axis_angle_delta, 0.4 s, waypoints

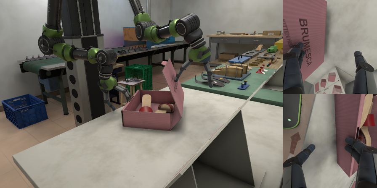R 318 -171 847, 46 19 -87, 80 33 50, 78, tips 0 -48 146, 12 47 147, -12 46 147. L 629 -34 971, -12 -11 -99, 91 38 -15, 126, tips 0 75 146, 12 -74 146, -12 -74 147. Base. Camera 924 -817 1213, -56 76 -34, 81 58 -4

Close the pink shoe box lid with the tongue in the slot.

right position: 0.1 0.0 0.0; rotation: -0.05 -0.99 -0.14 0.5; gripper: 7.8; thumb: 0.0 0.0 0.0; index: 0.0 0.1 0.0; middle: 0.0 0.1 0.0
left position: -2.1 -0.9 -3.9; rotation: -0.76 0.61 0.25 1.4; thumb: 0.0 0.0 0.0; index: 0.0 -0.1 0.0; middle: 0.0 0.0 0.0
base: 0.0 0.0 0.0
